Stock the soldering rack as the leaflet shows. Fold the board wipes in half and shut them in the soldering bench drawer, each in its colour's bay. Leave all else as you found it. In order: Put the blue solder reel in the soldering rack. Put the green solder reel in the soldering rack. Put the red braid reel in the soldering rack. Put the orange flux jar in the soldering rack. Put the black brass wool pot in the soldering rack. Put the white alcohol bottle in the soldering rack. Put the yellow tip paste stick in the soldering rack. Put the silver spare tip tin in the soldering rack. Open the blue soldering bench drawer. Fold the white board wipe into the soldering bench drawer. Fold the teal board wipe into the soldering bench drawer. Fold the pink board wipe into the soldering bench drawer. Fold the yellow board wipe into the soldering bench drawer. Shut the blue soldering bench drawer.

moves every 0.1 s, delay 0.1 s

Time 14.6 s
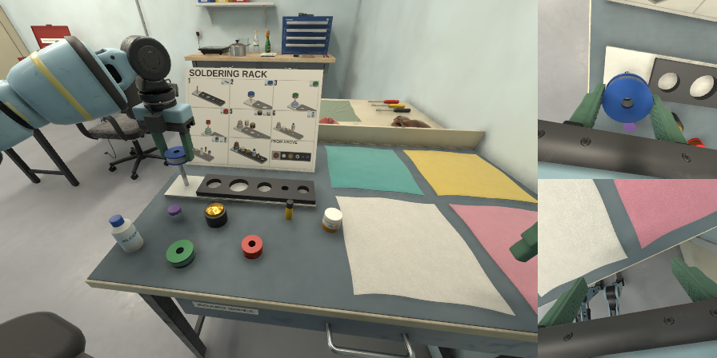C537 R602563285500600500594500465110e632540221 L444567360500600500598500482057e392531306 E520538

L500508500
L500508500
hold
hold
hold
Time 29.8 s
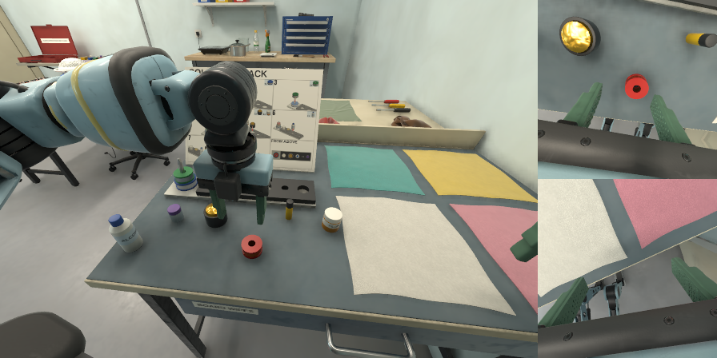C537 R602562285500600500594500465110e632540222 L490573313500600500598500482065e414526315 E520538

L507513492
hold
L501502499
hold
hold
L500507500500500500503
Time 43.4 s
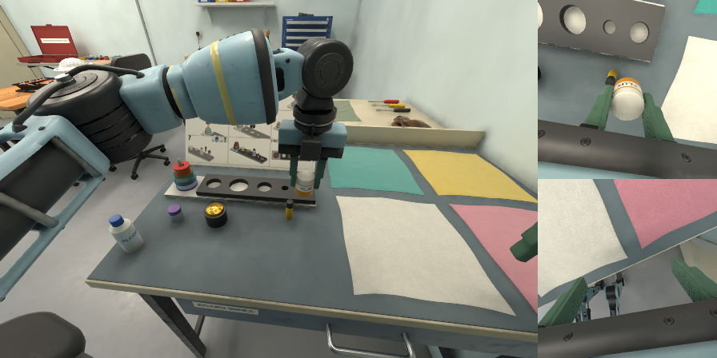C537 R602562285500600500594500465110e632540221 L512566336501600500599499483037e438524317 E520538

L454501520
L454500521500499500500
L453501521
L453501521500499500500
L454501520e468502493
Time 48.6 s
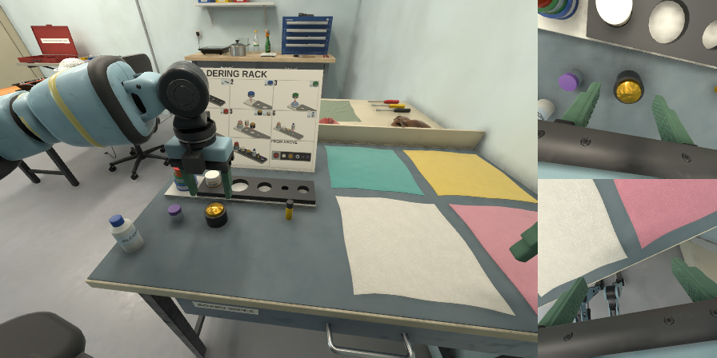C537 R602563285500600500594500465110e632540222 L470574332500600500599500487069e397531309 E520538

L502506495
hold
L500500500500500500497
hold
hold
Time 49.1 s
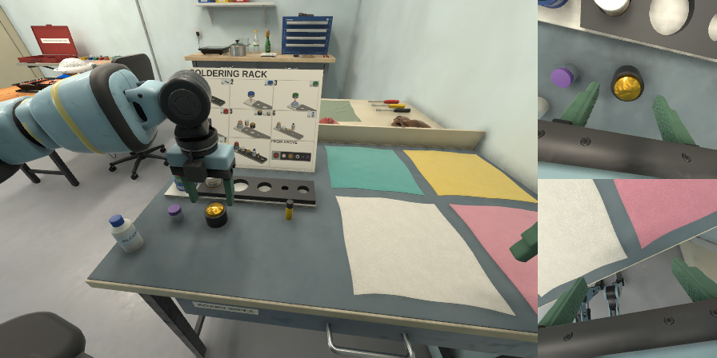C537 R602563285500600500594500465110e632540222 L470576331500600500599500487071e397531309 E520538

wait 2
L500506500
L500513500500500500495
L500519499
L500521499
L500519500e499504500
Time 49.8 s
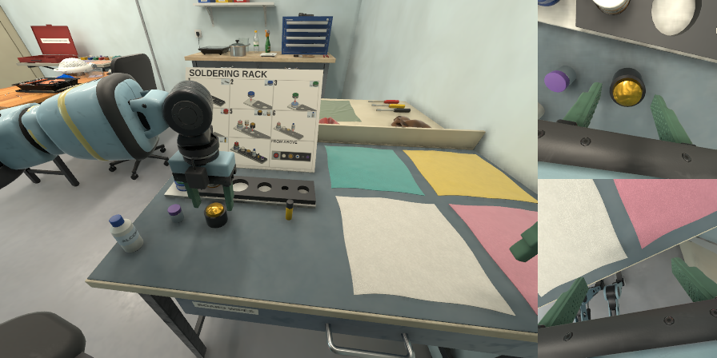C537 R602563285500600500594500465110e632540222 L470582331500600500599500487066e396535309 E520538

L500514500
L500507500
L500503500500500500503
L500500500
L500499500500500500494
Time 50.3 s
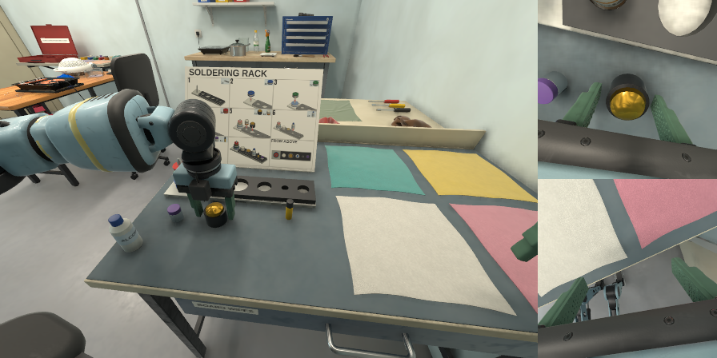C537 R602562285500600500594500465110e632540222 L470586331500600499599500487069e396535309 E520538

hold
L500500500500500500494
L500500500500500500494
hold
L500500500500500500494
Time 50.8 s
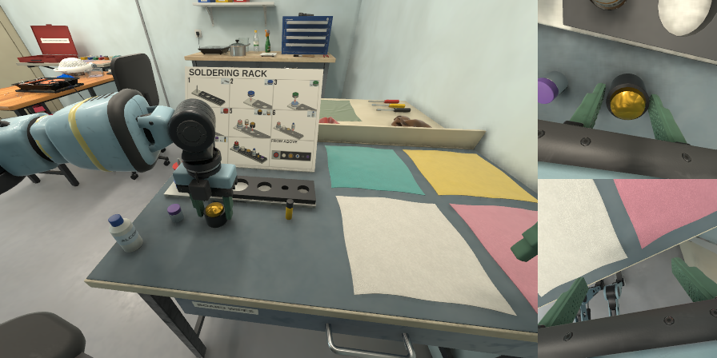C537 R602562285500600500594500465110e632540222 L470586331500600499599500487057e396535309 E520538

hold
L500500500500500500494
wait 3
L500500500500500500494
hold
hold
L501493500
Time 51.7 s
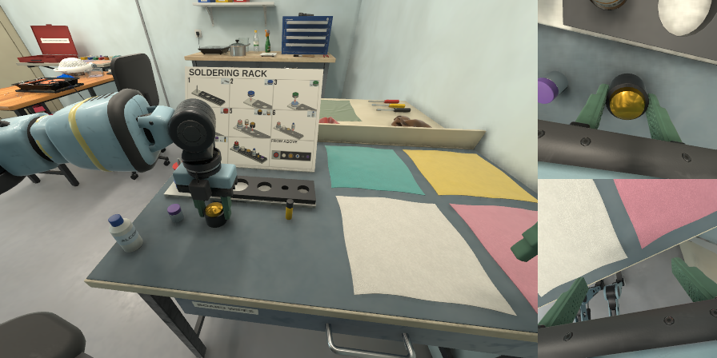C537 R602562285500600500594500465110e632540222 L470586331500600499599500487049e396535309 E520538

L501485500
L501475501
L501470504
L507472517
L513479531
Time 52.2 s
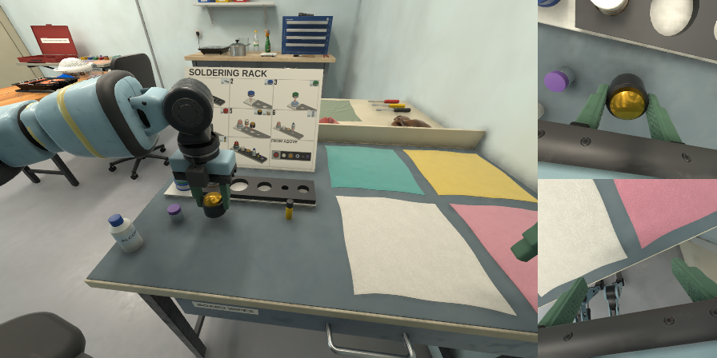C537 R602562285500600500594500465110e632540222 L472574334500600499599500487049e399530310 E520538

L517489540e528493511
L517497543e531494511
L516500539
L513503532
L508508519
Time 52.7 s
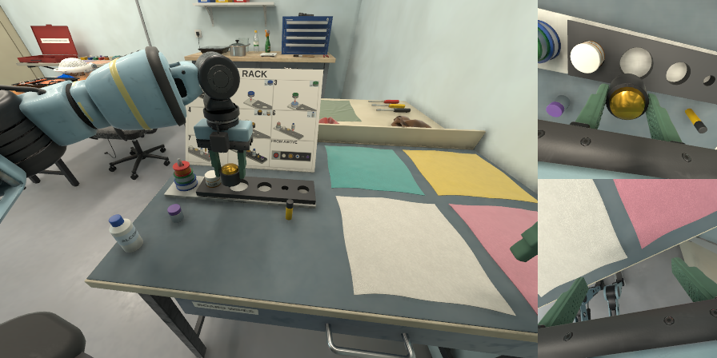C537 R602562285500600500594500465110e632540222 L480571352500600499599500487049e415529315 E520538

L503511509
L500508503
hold
hold
hold
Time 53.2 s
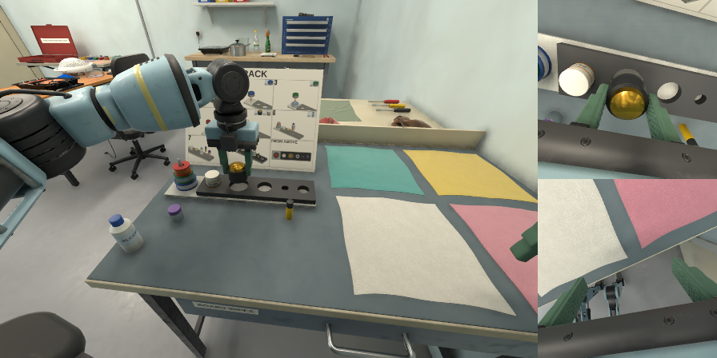C537 R602562285500600500594500465110e632540222 L481575356500600499599500487049e416530316 E520538

L500504499
L500508499
L499510499
L499509500
L500508500
L501508500
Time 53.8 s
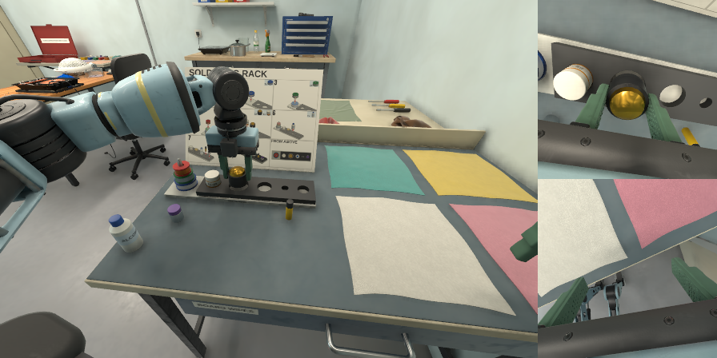C537 R602562285500600500594500465110e632540222 L481579356500600499599500487049e415532316 E520538

L500507500
L500507500
L500507500
L500506499
L500503499
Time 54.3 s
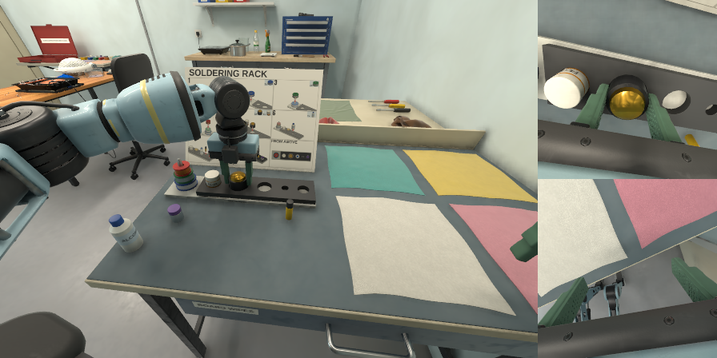C537 R602562285500600500594500465110e632540222 L481583356500600499599500487049e415534316 E520538

L500501500
hold
hold
L500501500500500500514
L500501500500500500508
hold
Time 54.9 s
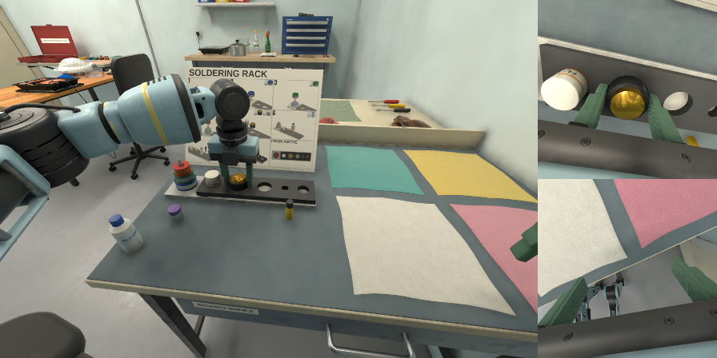C537 R602562285500600500594500465110e632540222 L481584356500600499599500487057e415535316 E520538

hold
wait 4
L500493500e500492499
L500485500e501489499
L500477500
L499473499
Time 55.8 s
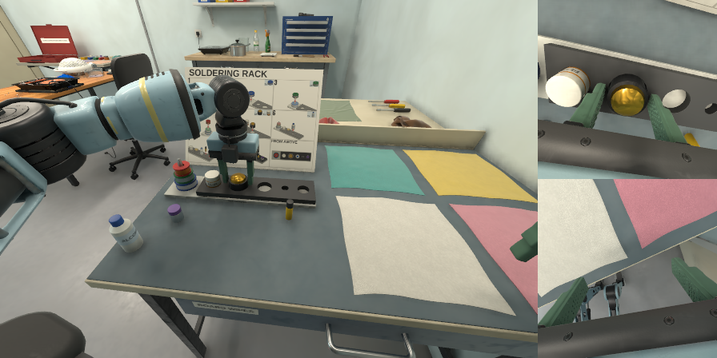C537 R602562285500600500594500465110e632540222 L481578356500600500599500487057e415531316 E520538

L493473494
L486477488500500500505
L476485480
L468491473
L464494469e458500482
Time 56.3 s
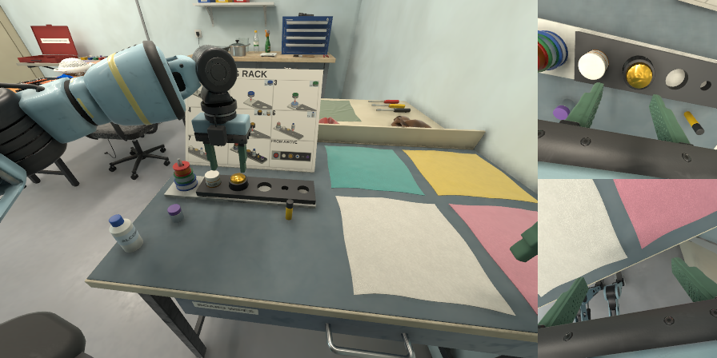C537 R602562285500600500594500465110e632540221 L471568348500600500599500487062e405528312 E520538

L463495468e458500479
L463495467e461502478
L463494467e462505476
L463494468e464504474
L463496468
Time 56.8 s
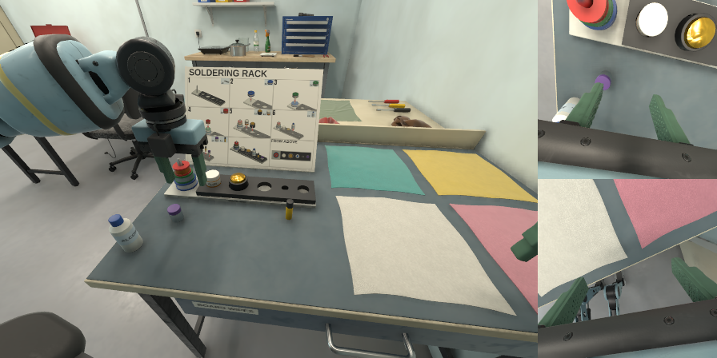C537 R602562285500600500594500465110e632540222 L453565332500600500599500487062e383529299 E520538

L464497469
L464499470
L468502475
L473504481
L480504487
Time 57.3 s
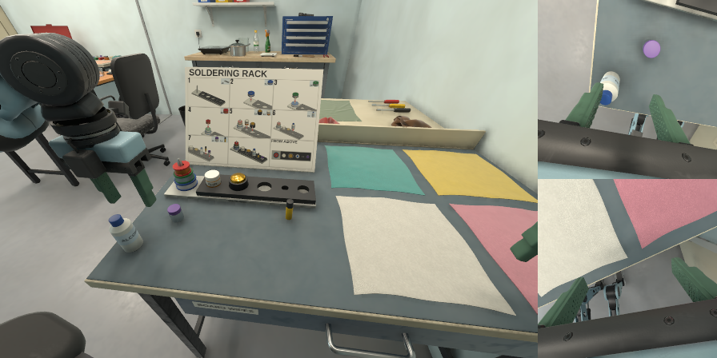C537 R602562285500600500594500465110e632540222 L435564317500600500599500487062e368535284 E520538

L486503491
L493502495
hold
hold
hold
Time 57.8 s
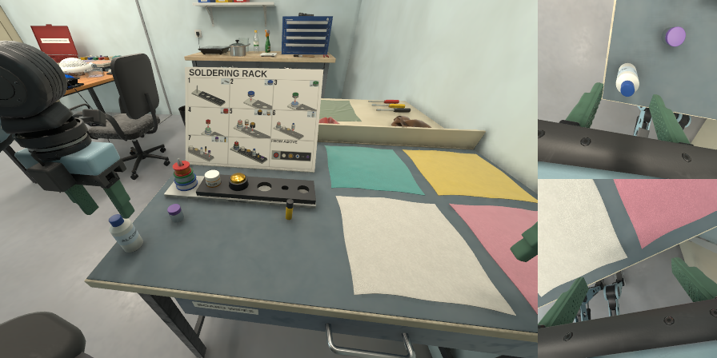C537 R602562285500600500594500465110e632540222 L430565314500600500599500487062e365536280 E520538

L500506500500500500503
L500512500500500500495
L500519500
L501524500500500500497
L500526500
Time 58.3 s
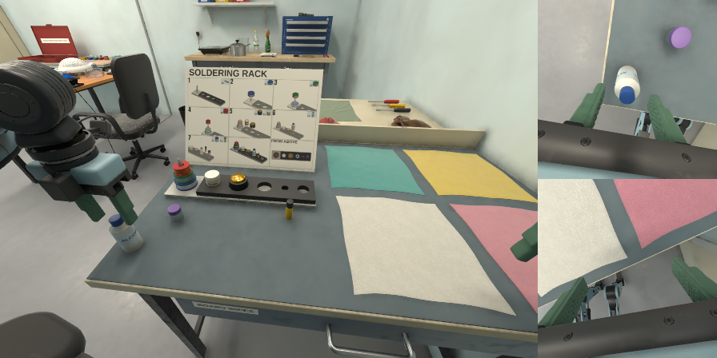C537 R602562285500600500594500465110e632540222 L430573314500600499599500487054e364538279 E520538

L500524500
L500519500
L500514500
L500507501
L500502500500500500503
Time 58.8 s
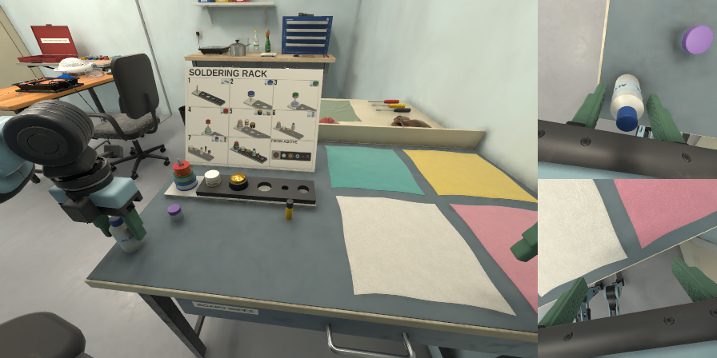C537 R602562285500600500594500465110e632540222 L430582314500600499599500487054e363540277 E520538

hold
L500500500500500500494
hold
hold
L500500500500500500494
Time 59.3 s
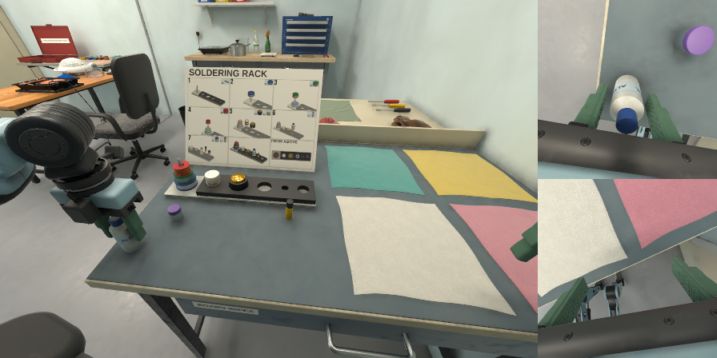C537 R602562285500600500594500465110e632540222 L430582314500600499599500487051e363540277 E520538

hold
L500500500500500500494
hold
L500500500500500500494
hold
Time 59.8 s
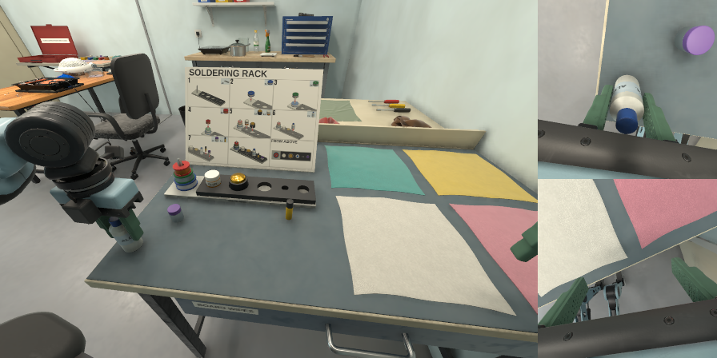C537 R602562285500600500594500465110e632540222 L430582314500600499599500487035e363540277 E520538

L500500500500500500494
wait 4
L500493500
L500485500
L501475500
L503469501
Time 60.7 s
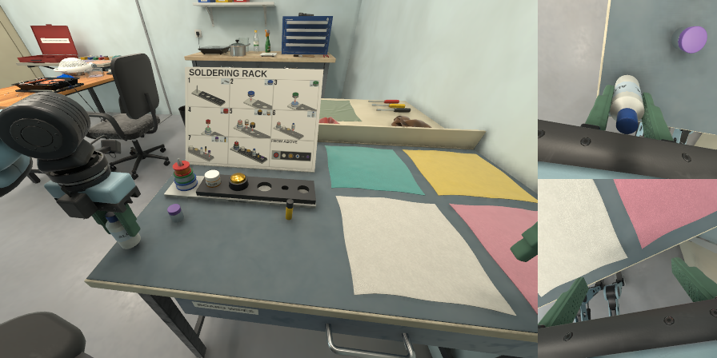C537 R602562285500600500594500465110e632540222 L430576314500600500599500487035e364539278 E520538

L513469507e513487517
L525474514500500500500e520482527
L536484520
L542494523
L544499523
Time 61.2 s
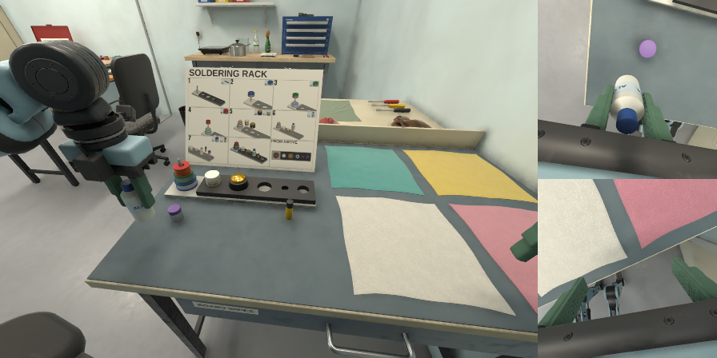C537 R602562285500600500594500465110e632540222 L444565322500600499599500487035e376531293 E520538

L544500523
L543500523
L544500524e539491525
L544500524e540491522
L543499524e541494520
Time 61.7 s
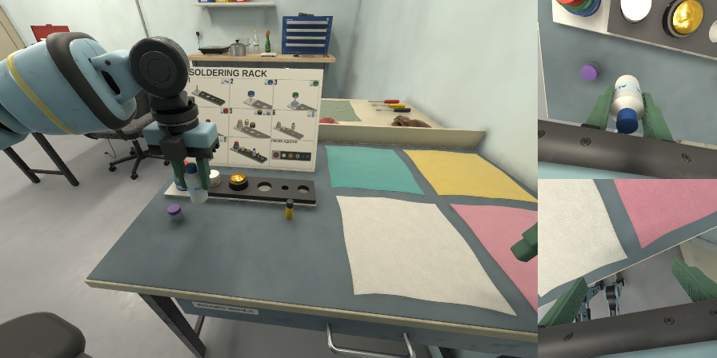C537 R602562285500600500594500465110e632540222 L471565335500600499599500487035e398526308 E520538

L543499523e541495517
L543499523e544495515
L543499523e544497512
L541500523e544497509
L532506522
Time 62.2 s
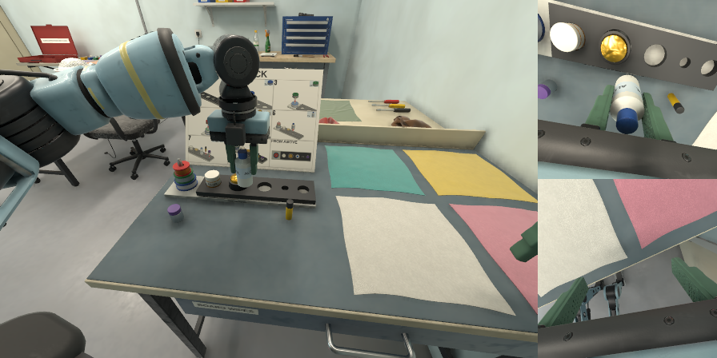C537 R602562285500600500594500465110e632540222 L492565346500600499599500487035e422524316 E520538

L522511521
L512513517
L506511512
L502506506
hold
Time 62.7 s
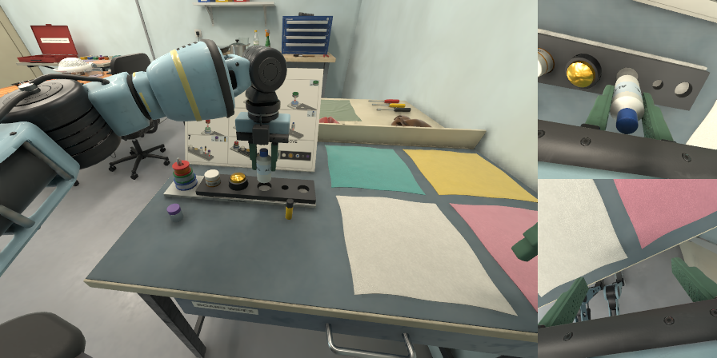C537 R602562285500600500594500465110e632540222 L498570354500600500599500487035e432526317 E520538

hold
hold
L499504500
L499508500
L500510500
L500509500
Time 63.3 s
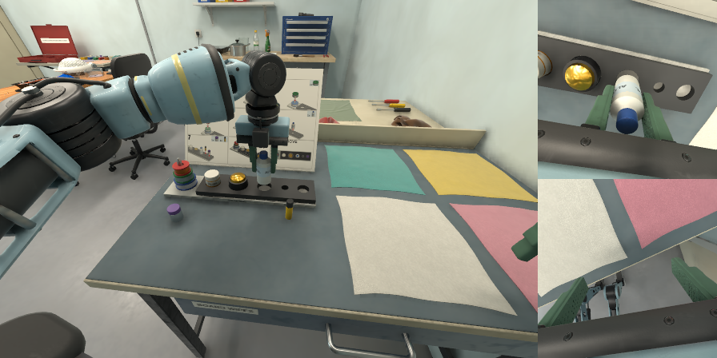C537 R602562285500600500594500465110e632540222 L498573354500600500599500487035e431528318 E520538

L500508500
L500508501
L500507501
L500507500
L500507500
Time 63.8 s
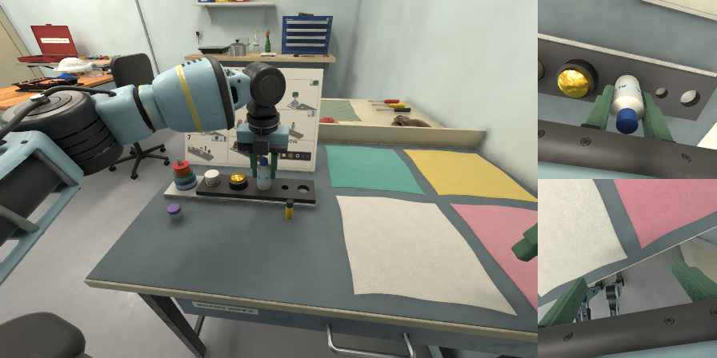C537 R602562285500600500594500465110e632540222 L498576354500600500599500487035e430530318 E520538

L500507500
hold
hold
hold
L500500499500500500514
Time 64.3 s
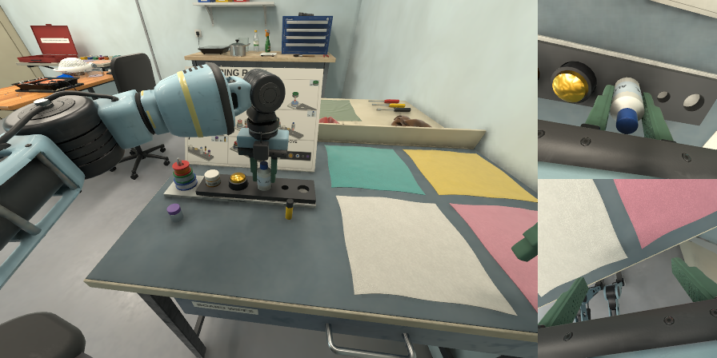C537 R602562285500600500594500465110e632540222 L498579354500600500599500487035e430531318 E520538

L500500500500500500511
L500500500
hold
hold
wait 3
L500493500
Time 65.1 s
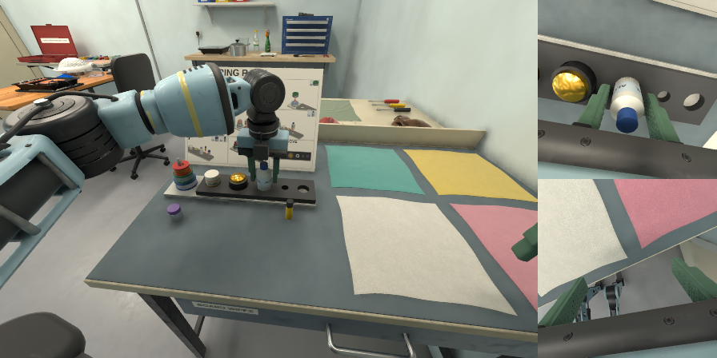C537 R602562285500600500594500465110e632540222 L498579354500600500599500487046e430531318 E520538

L500485500e500490498
L500477500e502485498
L501472499
L501469498
L503470494500500500497
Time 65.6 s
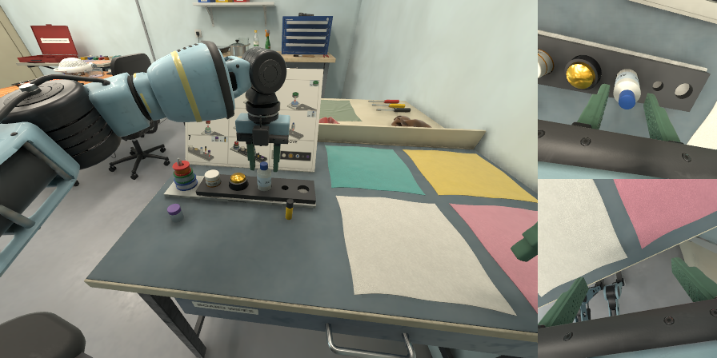C537 R602562285500600500594500465110e632540222 L499565353500600500599500487045e432525317 E520538

L511482483
L519496471500500500497
L524505464
L525509464e509500500
L520516470e507501500
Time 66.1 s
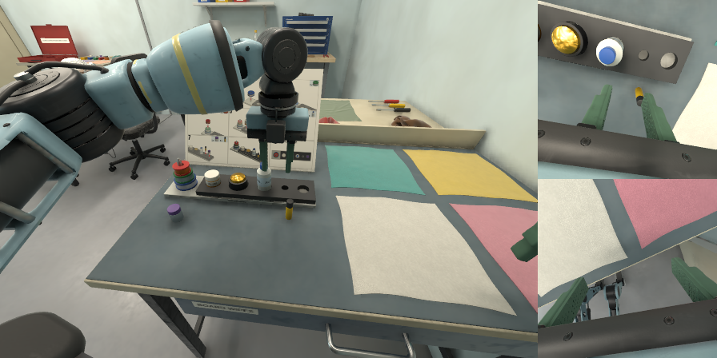C537 R602562285500600500594500465110e632540222 L508564339500600500599500487040e435523317 E520538

L514521478
L508519486
L505514492
L503507496
hold
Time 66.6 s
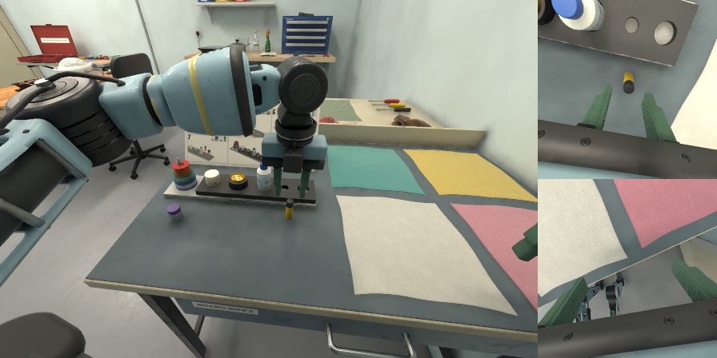C537 R602562284500600500594500465110e632540222 L513572331500600500599500487040e437525317 E520538

hold
hold
L500506501500500500496
L500513501
L500519501
L501521500
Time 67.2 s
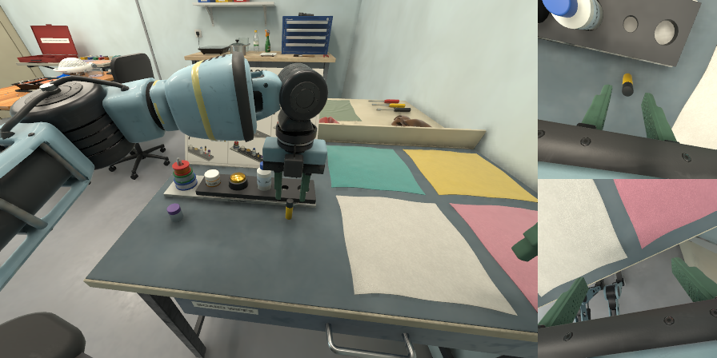C537 R602562284500600500594500465110e632540222 L513575332500600500599500487040e437528318 E520538

L501519500
L500513500500500500496
L499507500
L500503500500500500496
hold
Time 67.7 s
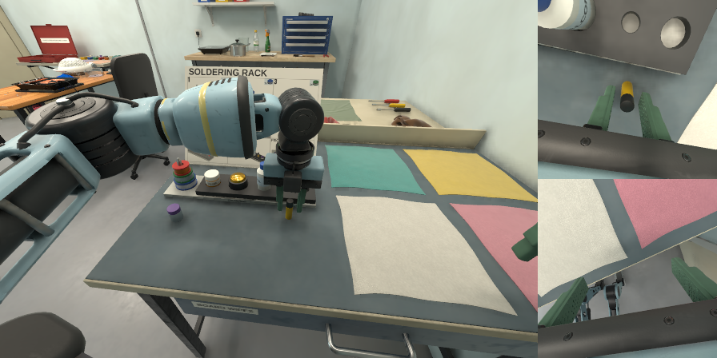C537 R602562284500600500594500465110e632540222 L513583332500600500599500487028e437531318 E520538

L500500500500500500496
hold
L500499500500500500496
hold
L500500500500500500496
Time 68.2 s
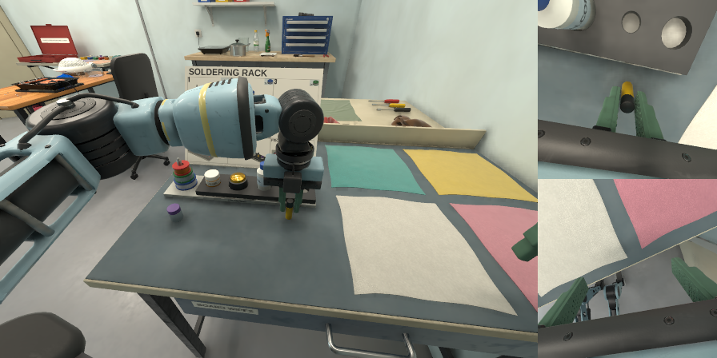C537 R602562284500600500594500465110e632540222 L513582332500600500599500487020e437531318 E520538

hold
L500500500500500500496
hold
L500500500500500500496
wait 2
L500493501
L500484501
